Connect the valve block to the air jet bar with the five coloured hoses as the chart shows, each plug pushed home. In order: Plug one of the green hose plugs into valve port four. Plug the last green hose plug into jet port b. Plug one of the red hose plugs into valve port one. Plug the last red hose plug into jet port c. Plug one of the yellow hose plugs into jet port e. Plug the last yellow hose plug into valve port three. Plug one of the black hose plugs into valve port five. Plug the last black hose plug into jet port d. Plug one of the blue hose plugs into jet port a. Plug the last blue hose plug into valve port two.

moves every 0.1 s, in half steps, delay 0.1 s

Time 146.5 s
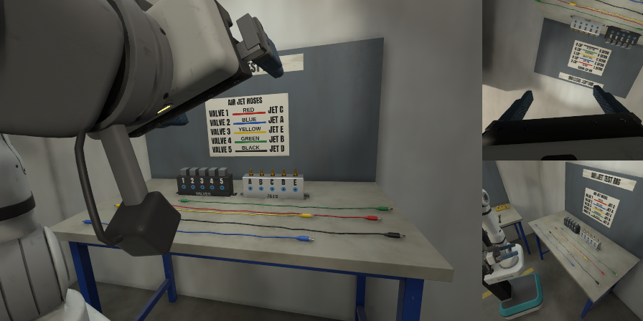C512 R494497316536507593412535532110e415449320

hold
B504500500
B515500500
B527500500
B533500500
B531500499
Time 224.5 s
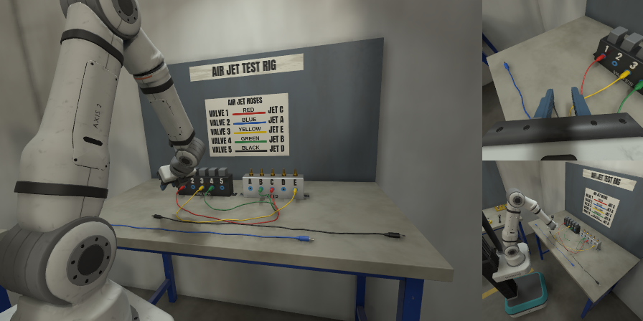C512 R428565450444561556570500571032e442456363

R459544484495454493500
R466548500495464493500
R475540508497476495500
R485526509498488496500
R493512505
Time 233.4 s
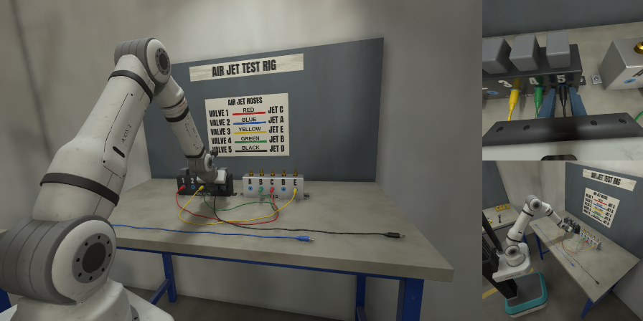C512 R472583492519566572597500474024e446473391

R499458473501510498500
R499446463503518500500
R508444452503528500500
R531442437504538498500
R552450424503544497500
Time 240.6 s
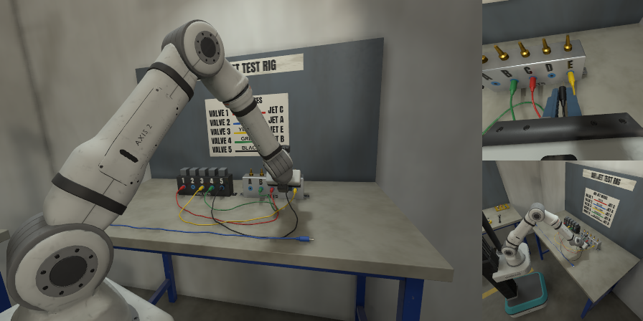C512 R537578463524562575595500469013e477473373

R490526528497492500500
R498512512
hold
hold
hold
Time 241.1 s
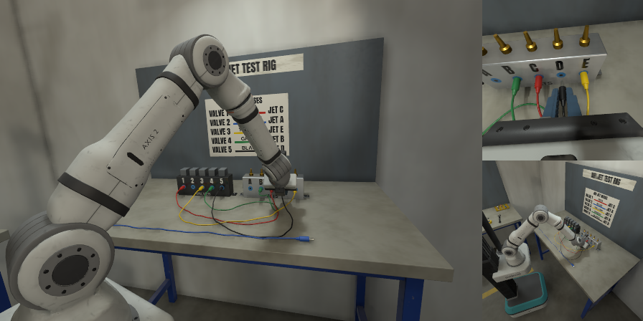C512 R534583468520564574597500474013e478478378

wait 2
R500500503
R501500508
R501500511
R501500514
R501498514
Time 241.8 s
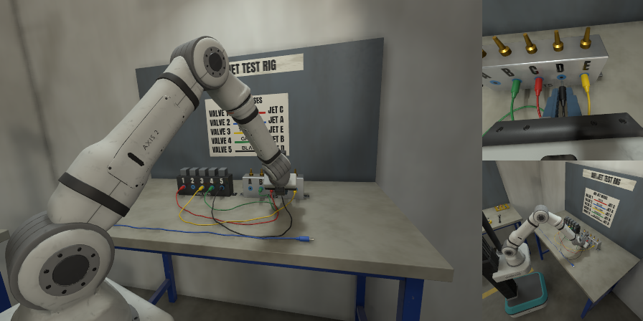C512 R535583470520564574597500474013e478478379

R501498514
R503500513
R504500511
R503500513
R504500514
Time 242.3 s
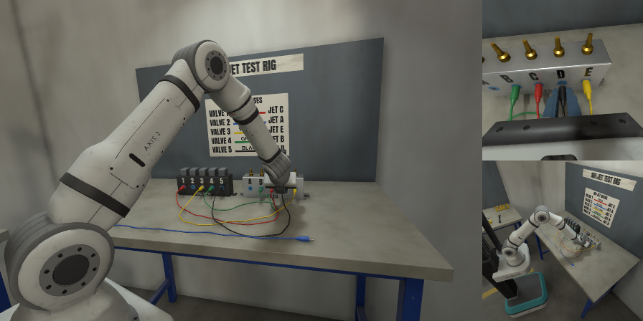C512 R535583473520564574597500474013e479480381

R504500511
R504500514
R506500515
R504500517
R504500517
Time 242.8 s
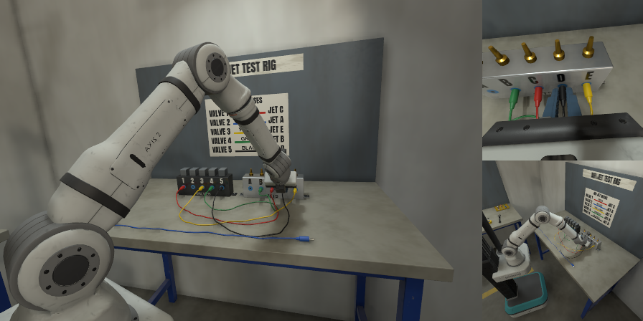C512 R536583474520564574597500474013e479481382

R504500517
R505500519
R500502503500500500500
R500502503503500500500
hold
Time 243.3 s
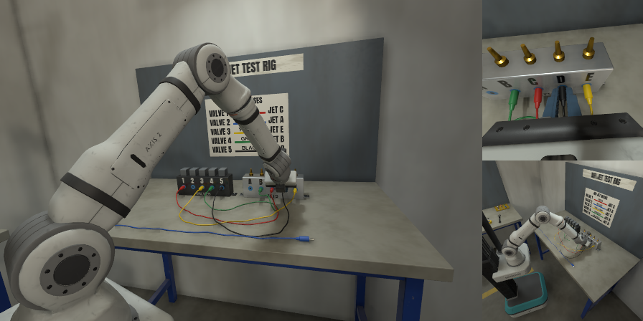C512 R536583475520565573596500474013e479481382

hold
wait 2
R500500500
R498500496
hold
hold
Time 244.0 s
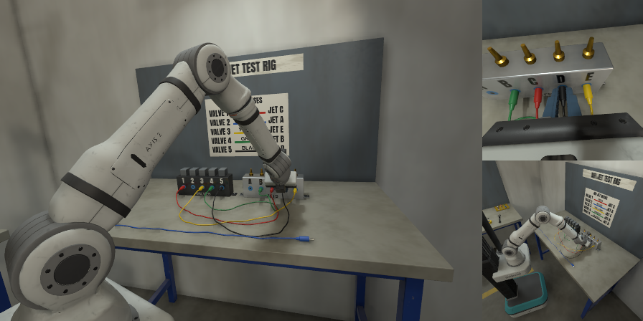C512 R536583475520564574596500474013e479480382

R498498499500500500500
hold
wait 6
R500498500500500500514
R500498500500500500511
hold
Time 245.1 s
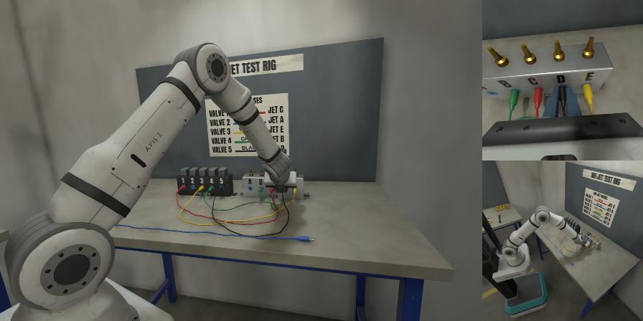C512 R536583475521564574596500473017e479481382

hold
R498500499500500500508
R498490493
R497476485503504500500
R495456472507512498500
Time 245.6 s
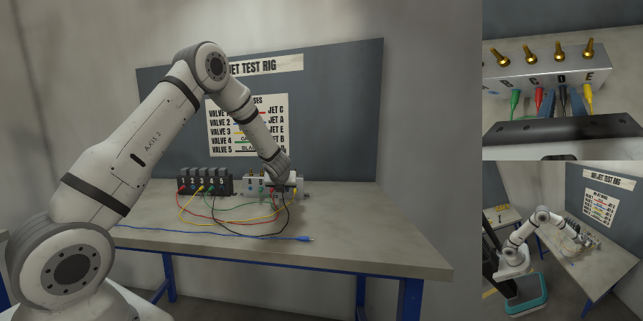C512 R536581474521564574596500473030e478480381

R489444457511522496500
R488440449514528496500
R491448445515532494500
R492458441514536493500
R486468432511540493500
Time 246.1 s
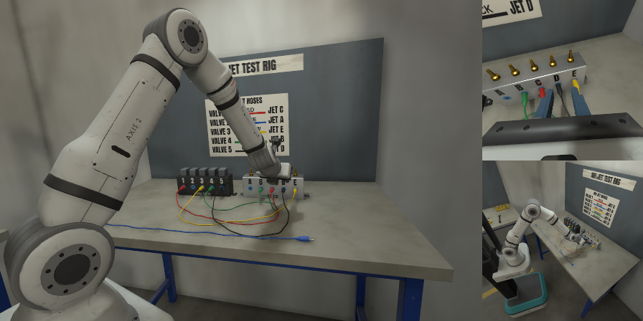C512 R533568462540554574588501452032e469468372

R488476417508542494500
R494484404505546494500
R499490395503550497500
R498498389501552498500
R497502391499552502500
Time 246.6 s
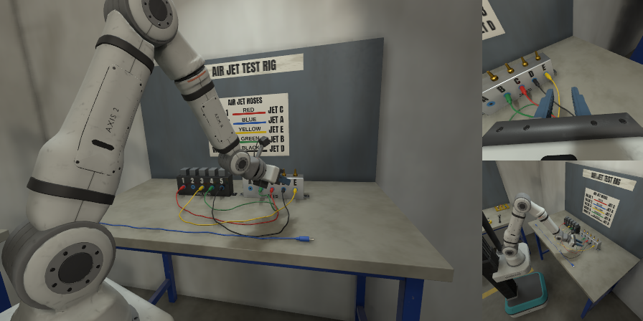C512 R531562437570548554561501421032e458460364

R496506395497552503500
R499508401498552506500
R501514405497554510500
R503522412497554513500
R507532420497552516500
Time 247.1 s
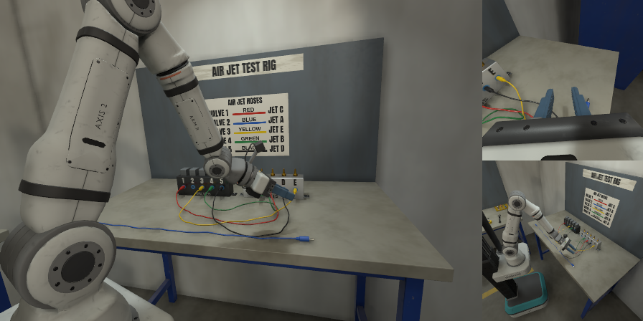C512 R530565410583553515518501402032e452456359

R514542439499546517500
R522546464502540517500
R521544484501530514500
R518534494501518511500
R511520499501508506500
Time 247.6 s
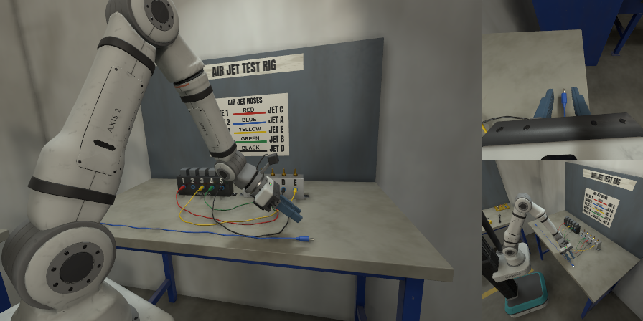C512 R534576398575565487483500402032e458460365

hold
hold
R500500500502500501500
hold
hold
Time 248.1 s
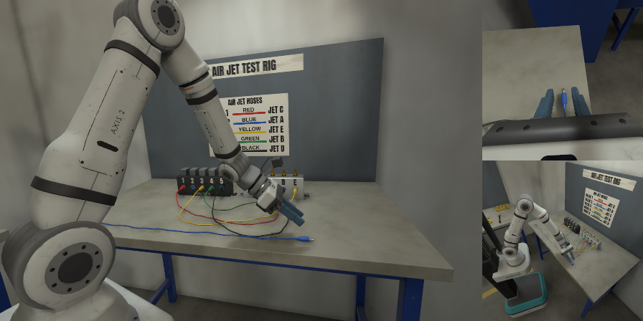C512 R535578398574566486480500402032e460461366

R503512500
R506528499500502500500
R506544499
R506552499
R506546499
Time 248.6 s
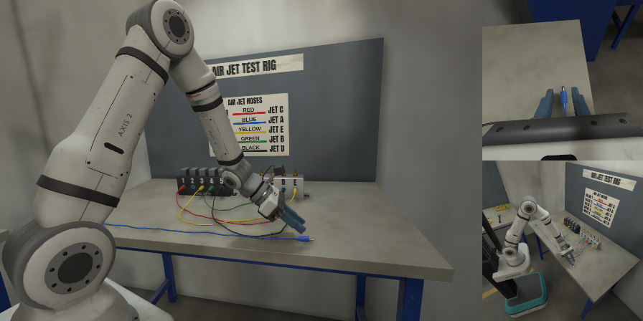C512 R536585398573566485480501402032e463464370

R506532499
R503518500
R500510500
hold
R498500499
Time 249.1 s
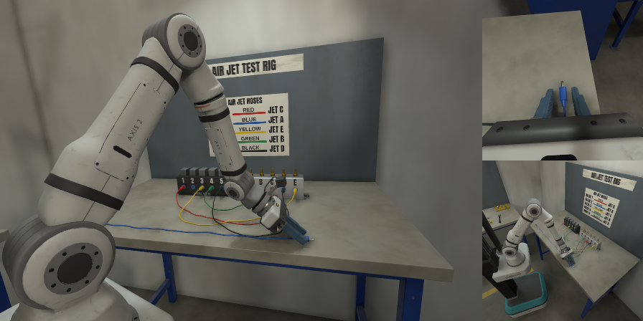C512 R537591398573566485480501402032e468469375

R498500499500500500468
R500500500
hold
hold
hold
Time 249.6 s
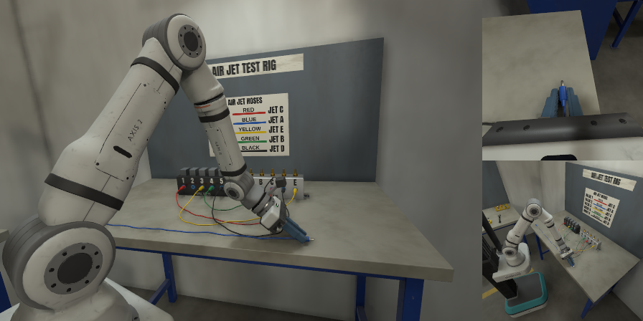C512 R537591398573566485480501402016e468469375

hold
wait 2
R499482507498494499500
R498464519498484499500
R488448542501470498500
R479440566501456498500
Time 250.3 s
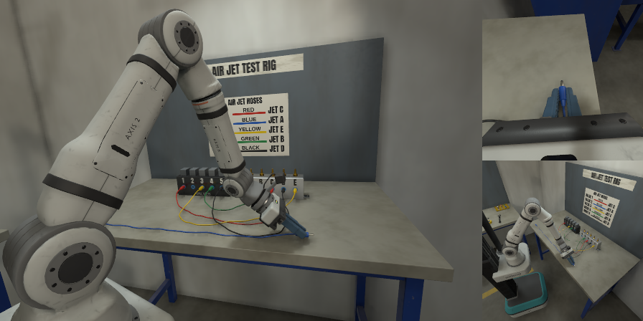C512 R537588400574566489485500401013e466467373

R468442583500448497500
R463448589501446496500
R462458593501446496500
R461464595501444498500
R458474595501444498500
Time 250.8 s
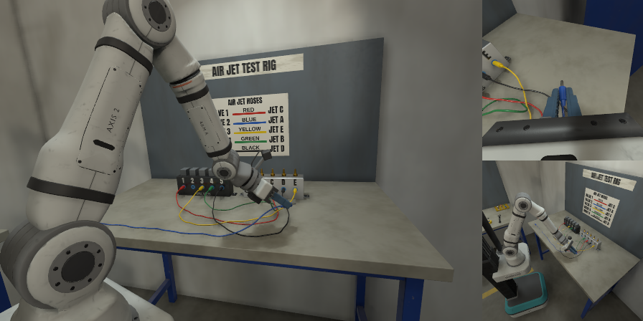C512 R529574421574563523530500404013e455460365

R454482597501444498500
R453492598502444501500
R451498597502446501500
R451504594499448502500
R449512593499450502500
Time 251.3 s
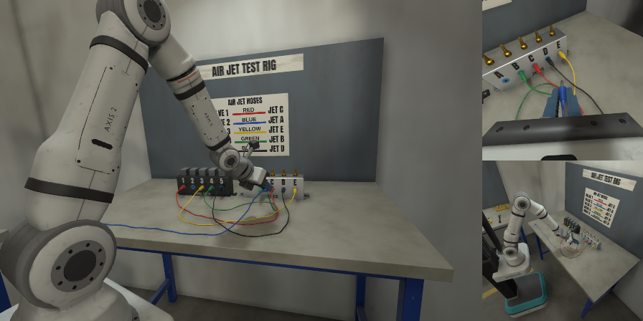C512 R517569447554563556572500431013e454459366

R448520592497452503500
R445526589497454503500
R452538577497462503500
R465548564497472503500
R483544546497484503500
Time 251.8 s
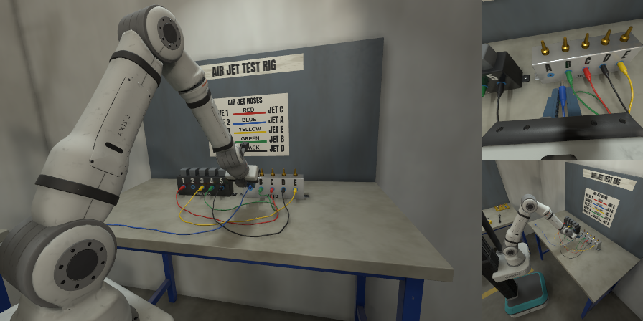C512 R503575470526565571594499466013e458466376

R495534527499492502500
R498518512
hold
hold
hold
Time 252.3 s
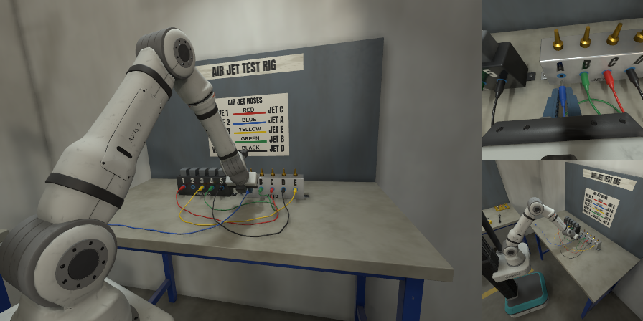C512 R501582477520566572596500474013e461472383

hold
R502500504
R502500507
R502500510
R502498510
R504498511
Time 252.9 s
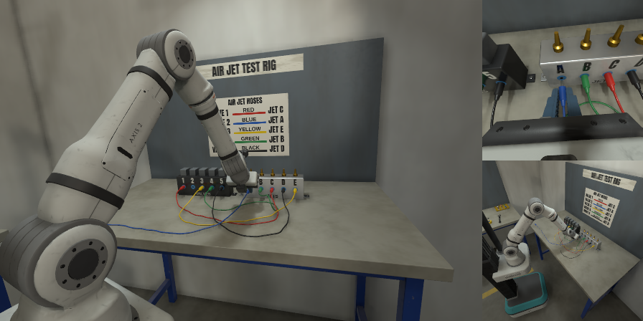C512 R501583479520566572596500474013e461472384

R501500511
R501500511
R501498511
R503498513
R504498514
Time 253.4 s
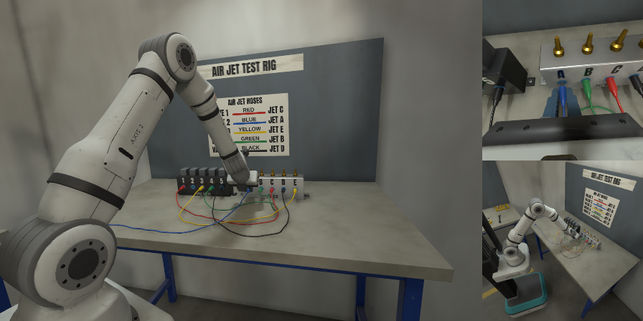C512 R502583482520567572596500473012e461473385

R504498514
R503498513
R504498514
R504498517
R506498521
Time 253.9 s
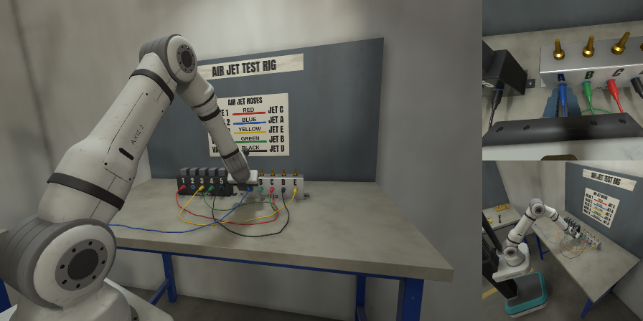C512 R502583483519567571596500474012e461474386

R505498519
R500500500500500500500
R499500502503500500500
hold
hold
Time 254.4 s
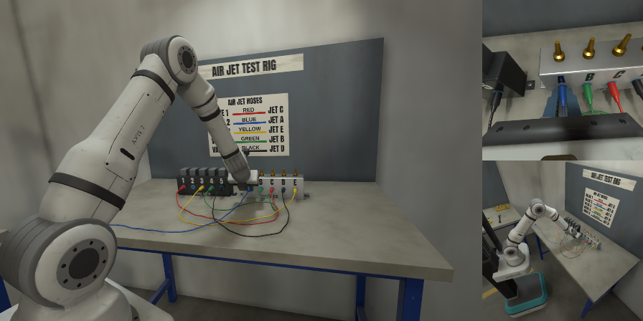C512 R503583484520567572596500473012e461474387

hold
hold
R498498499
R498498496503500500500
hold
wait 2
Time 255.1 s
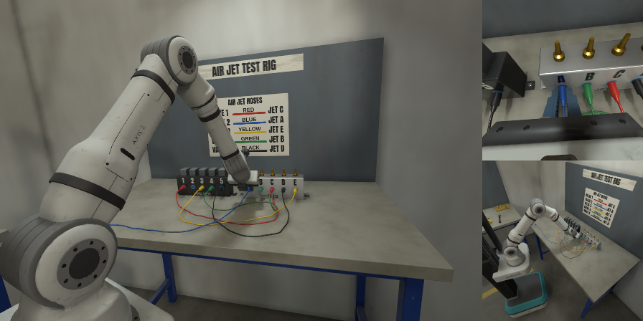C512 R502583484520566573596500473012e461474387

R498498499
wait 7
R500500500500500500514
R500500500500500500512
hold
hold
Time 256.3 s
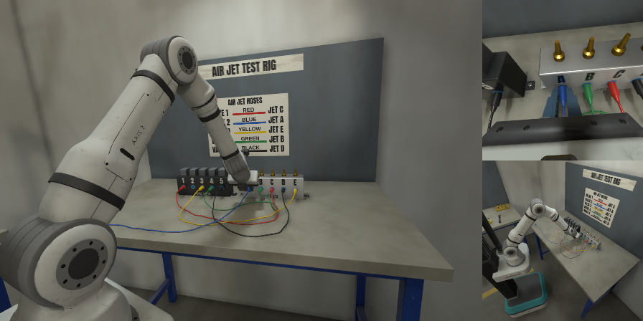C512 R502583484520566572596500473018e461475387

R498494496500500500508
R496480486500496500500
R491460477500490500500
R475440464503480500500
R456434453503468500500
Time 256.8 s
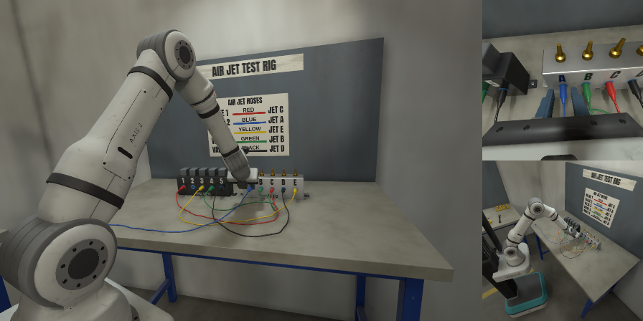C512 R502579481517566573597500477032e460471383

R431440445503458500500
R410454446503454500500
R390466451503454500500
R378476456502458501500
R373484462502462501500
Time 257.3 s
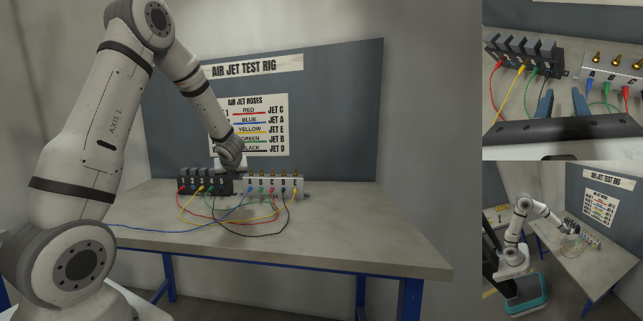C512 R482564468491564577599499512032e454460368

R370492465502464501500
R369498470500466503500
R370500473500466503500
R367500473500468500500
R364500473500468500500
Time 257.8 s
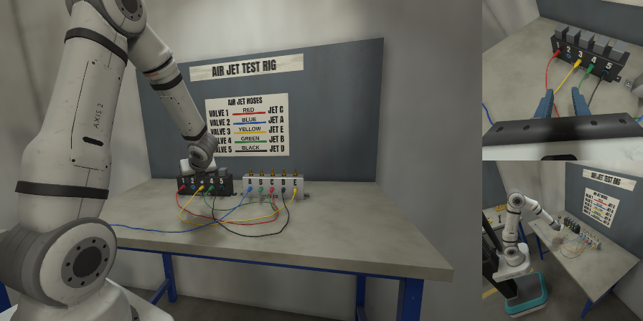C512 R448562459467563570590500543032e444455361

R365504474500468500500
R370508475500468500500
R369510477499468502500
R366508477499468502500
R366508477500466500500
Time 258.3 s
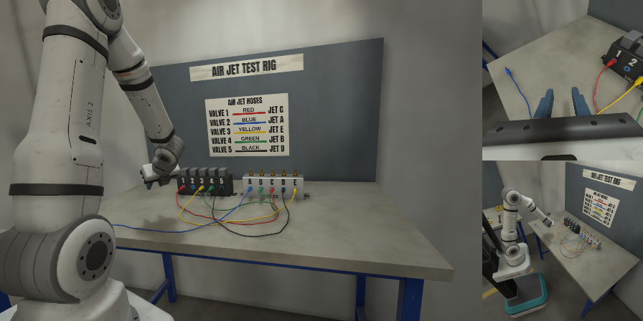C512 R413564452449563558575500566032e434454361

R367508476500466500500
R369512477500466500500
R370518478498466499500
R372524482498464499500
R378530487498464499500
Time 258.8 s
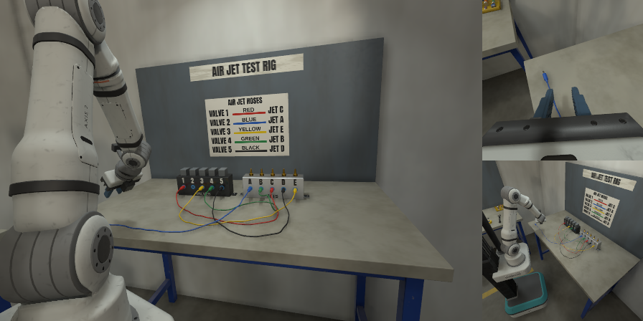C512 R381566447436564542554500584032e424456366

R396536500498468499500
R420538509498474499500
R450534513500480500500
R473524511500488500500
R489512507500494500500
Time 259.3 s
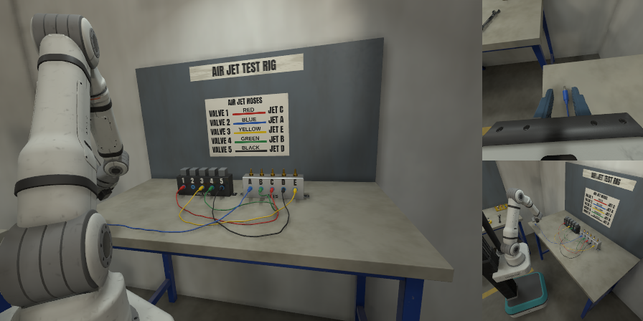C512 R354576446428566520528500596032e413464379

hold
R500500500
hold
R500502500
R499514502
R497530503
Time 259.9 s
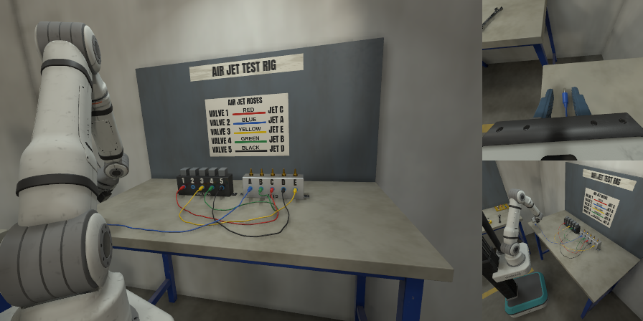C512 R353577447427566518525500597032e412466381

R492550504500498500500
R490558502
R493548502
R497530500
R498516499
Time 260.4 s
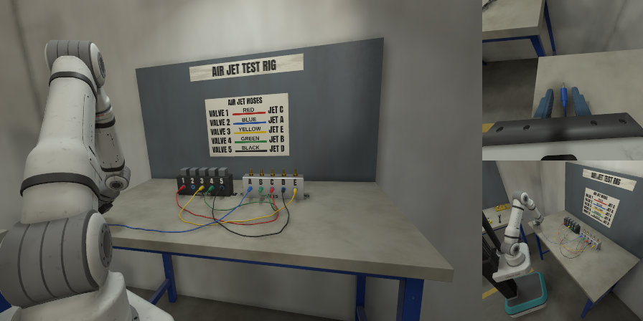C512 R351589448427566518524501597032e409472389

R498508499
hold
R500500500
R500500500500500500468
hold
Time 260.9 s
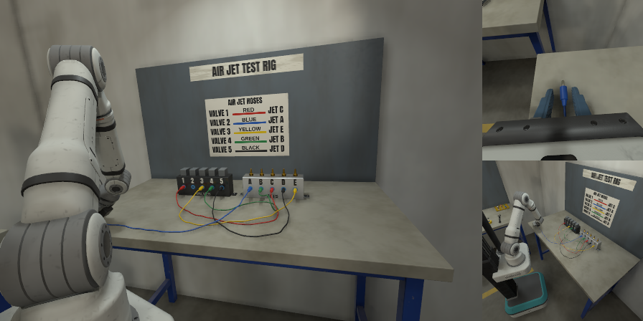C512 R351591448427566518524500597032e409474391

hold
hold
hold
hold
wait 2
R506480508500508500500
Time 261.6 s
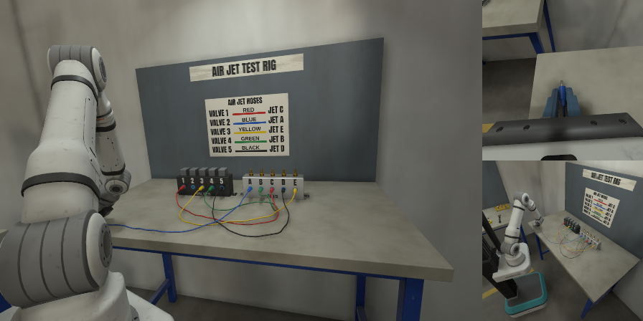C512 R351592448427566518524500597013e409474391

R519460518500518500500
R541444532502534501500
R564442545503548503500
R580446553503554503500
R587452559502556504500
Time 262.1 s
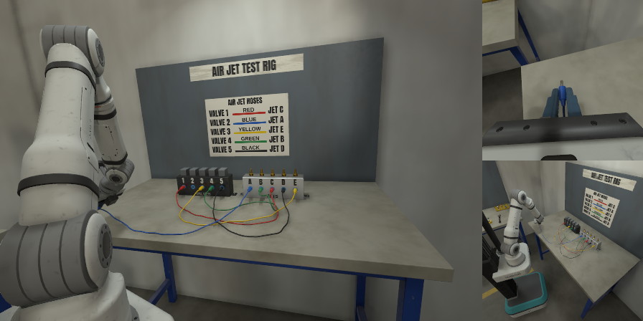C512 R361580456434565538550500586013e413467383

R594460562500558503500
R598466563502558501500
R602474558503558500500
R608482555503558500500
R612486556501556498500
